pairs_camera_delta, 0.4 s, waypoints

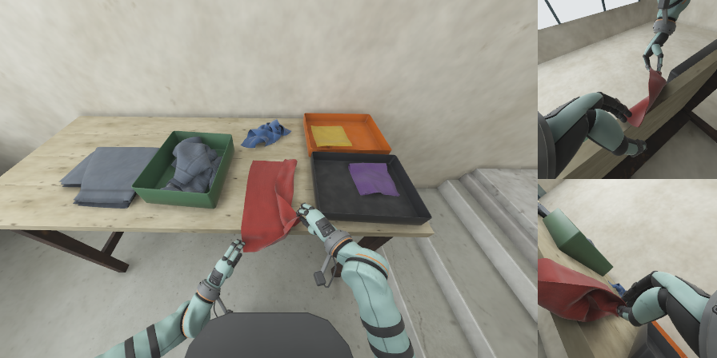R 93 109 515, -29 6 95, -36 -93 -5, 0, tips 12 34 102, 17 46 104, 3 47 104. L -90 223 560, 46 -37 81, -19 85 49, 43, tips 13 -11 105, 18 -68 105, 4 -67 105. Base. Head 0 40. Camera 1327, 0 -65 -76

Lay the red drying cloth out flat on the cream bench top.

R: position x=-1 y=+0 z=+0 rotation rx=+0.1 ry=+0.0 rz=-0.1 thumb thumb_x=+2 thumb_y=+5 thumb_z=-2 index index_x=+0 index_y=-4 index_z=-2 middle middle_x=+0 middle_y=-1 middle_z=+0 | L: position x=+23 y=-8 z=+8 rotation rx=+0.1 ry=+0.2 rz=+0.0 grip=+1 thumb thumb_x=+0 thumb_y=+0 thumb_z=+0 index index_x=+0 index_y=-2 index_z=+0 middle middle_x=+0 middle_y=+0 middle_z=+0 | base forward=+0 left=+0 turn_left=+0.0
